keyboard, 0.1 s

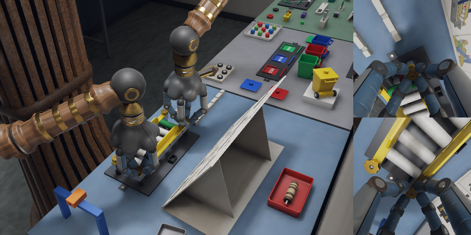R -125 747 690, 0 100 1, 78 1 -62, 18, tips 0 -20 178, 18 0 178, 6 18 178, -20 0 179. L 9 747 905, 0 100 0, 97 0 -24, 19, tips 0 21 179, 20 -2 178, -4 -18 178, -18 1 178. Base. Camera 827, -2 63 77, 100 3 0

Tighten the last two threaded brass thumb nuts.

R> e5 x15 L> w1 e5 x16 middle 1 0 0 ring -1 0 1
